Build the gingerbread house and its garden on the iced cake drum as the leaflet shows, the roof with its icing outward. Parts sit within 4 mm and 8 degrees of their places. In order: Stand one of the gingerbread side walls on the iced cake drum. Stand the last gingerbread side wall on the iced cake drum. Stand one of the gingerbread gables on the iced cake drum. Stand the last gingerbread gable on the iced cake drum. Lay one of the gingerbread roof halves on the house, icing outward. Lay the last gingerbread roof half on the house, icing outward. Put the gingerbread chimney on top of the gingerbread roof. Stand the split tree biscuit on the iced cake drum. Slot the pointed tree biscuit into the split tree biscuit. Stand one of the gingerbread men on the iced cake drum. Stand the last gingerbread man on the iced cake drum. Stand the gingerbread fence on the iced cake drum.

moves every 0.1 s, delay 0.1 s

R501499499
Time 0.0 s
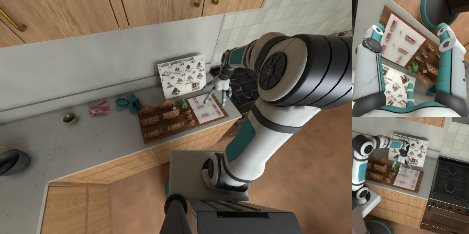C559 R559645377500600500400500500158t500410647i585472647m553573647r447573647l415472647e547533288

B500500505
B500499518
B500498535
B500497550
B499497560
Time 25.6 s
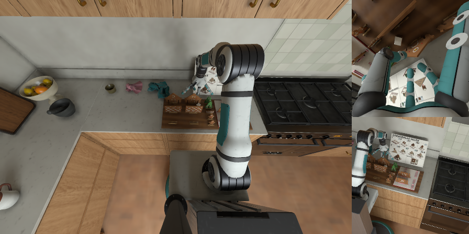C559 R535672412501600500501500600036t500474647i613463629m515521646r485521647l390464632e540554324

R495508503
R499502500
hold
hold
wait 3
R503498498
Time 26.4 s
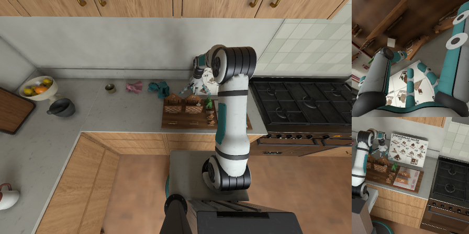C559 R532676414500600500501500600036t500474647i613463629m515521646r485521647l388464629e539558328

hold
hold
hold
R501508499t500504500m498497500r502497500
R502516499t500505500m498496500r503496500
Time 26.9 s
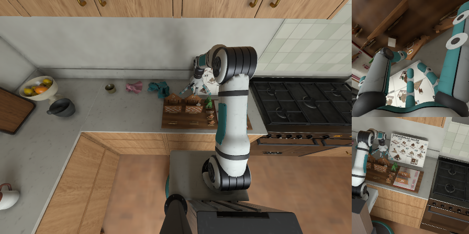C559 R533677413500600500501500600035t500475647i613463629m515521646r485521647l388464629e539558328

R502522500t500505500m498496500r503496500
R501523500t500505500m497496500r503496500
R501519499t500505500m497496500r503496500
R501513499t500505500m497496500r503495500
Rt500505500m497496500r503495500
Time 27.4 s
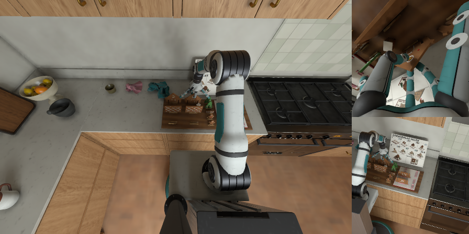C559 R533687414500600500501500600020t500483647i613463629m511515647r490515647l388464629e539563332

R501501499t500505500m497496500r503495500
Rt500505500m497496500r504495500
Rt500505500m497496500r504495500
Rt500505500m497495500r504495500
Rt500502500m496495500
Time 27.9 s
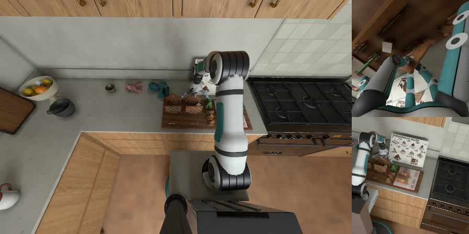C559 R533688414500600500501500600007t500489647i613463629m508510647r493509648l388464629e539563332

Rt500500499m496495500r501499498
Rt500507496m496495496r505493495
Rt500517490i497501502m492489490r510487490l504501504
Rt500524484i494502505m488484485r514482485l506502505
R501497499t500524483i494502505m486483484r515480484l506502505
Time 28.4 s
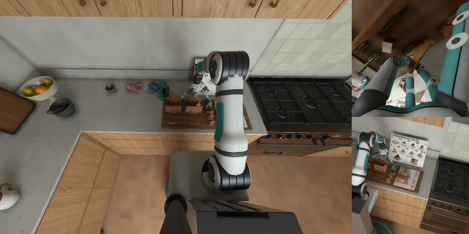C559 R533688414500600500501500600003t500491647i611464631m507508647r494508647l389464631e539563332

R501491499500501500500i494502505m487483485r514480484l506502505
R501482499500502500500t500523484i494502505l506502505
R502469499500507500500i494502505m487483486l506502504
R504459497500513500500i494502504l506502504
R510457493500516500500i494502504l506502504
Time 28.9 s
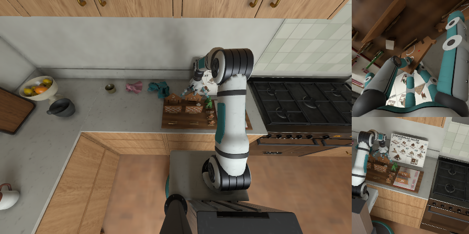C559 R533678414500600500509500600002t500492646i602467638m506508647r495507647l399467639e539560329

R518460489500518500500i495502503l507502504
R526465486500518500500i494502503l507502504
R532472483500518500500
R534479483500519500500i495501502m487484486l505502502
R534485483500519500500i495501502r514480483
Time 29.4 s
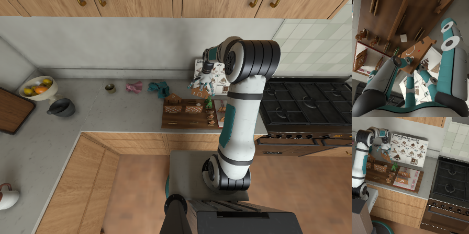C559 R545660407500600501541499591002t500492646i593470643m506508647r495507647l407470643e543549319

R535491482500518500500
R536495481500518500500
R537497481500518500500
R537499481500518500500
R536500481499518499500
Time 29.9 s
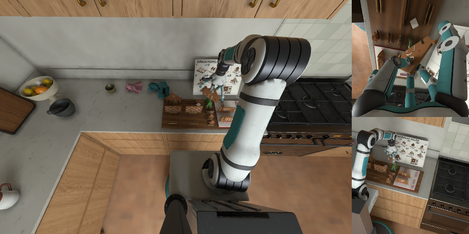C559 R566657397500600501572499569002t500492646i589471645m506508647r495507647l411471645e551543310

R535499481499518499500
R536498481500519500500
R537498481500519500500
R537499481500518499500m487485487r515479483
R536501481500518499500
